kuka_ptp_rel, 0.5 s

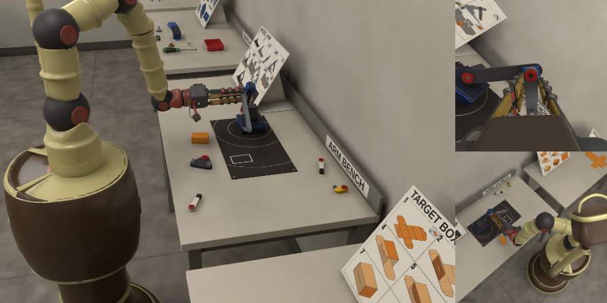R joints -42 4 61 100 -137 79 117, 595 253 215, 100 -1 0, 0 -60 80, 32. Torso joints 219. Base. Camera 249 -1201 901, 17 83 -53, 98 -21 0

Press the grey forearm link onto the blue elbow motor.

PTP_REL {A1 1.28, A2 0.97, A3 -0.43, A4 -1.39, A5 -1.25, A6 -0.95, A7 -0.34}
GRIP(0.0)
